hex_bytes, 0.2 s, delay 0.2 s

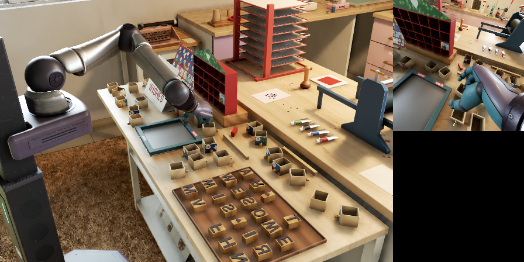R -24 665 1270, -21 89 41, 88 0 47, 36, tips 15 12 125, 15 82 126, 6 44 74, -10 40 66, -21 39 60. Base. Camera 788, -1 49 87, 100 3 0

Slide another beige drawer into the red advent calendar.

7917467E88CD7E86679B88008008007FF80D800800800800800800800800800800800800800
